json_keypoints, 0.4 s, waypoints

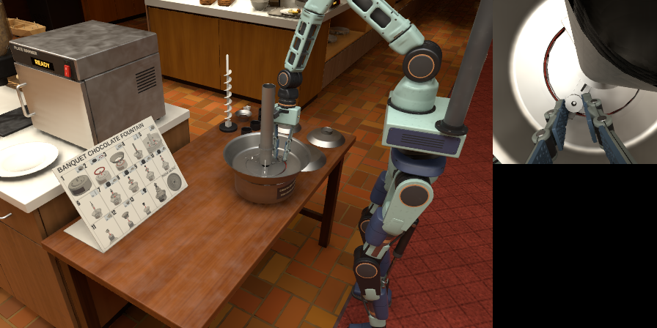R 439 56 138, 0 22 -98, 100 -3 -1, 24. Base. Camera 151 1313 923, 27 -80 -54, -95 -33 1
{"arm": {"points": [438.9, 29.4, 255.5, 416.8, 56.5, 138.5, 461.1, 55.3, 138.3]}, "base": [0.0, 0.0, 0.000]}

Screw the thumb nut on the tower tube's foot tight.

{"arm": {"points": [431.0, 30.9, 255.3, 422.5, 62.9, 138.4, 458.4, 49.4, 138.4]}, "base": [0.2, 0.1, 0.000]}
